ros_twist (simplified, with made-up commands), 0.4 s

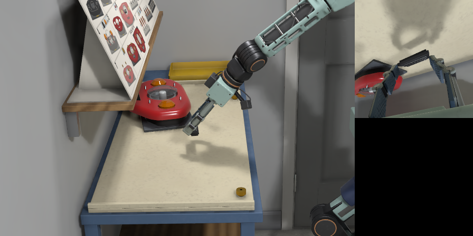R 605 115 96, 60 -21 -77, 27 96 -5, 78. Base. Camera 524 1719 809, 7 -91 -40, -100 -6 -5

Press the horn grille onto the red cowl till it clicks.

twist: {linear: {x: 0.146, y: -0.185, z: 0.058}, angular: {x: 0.02, y: 0.01, z: 0.08}}
gripper: {position: 0.067}
cmd_vel: {linear: {x: 0.000, y: 0.000}, angular: {z: 0.000}}
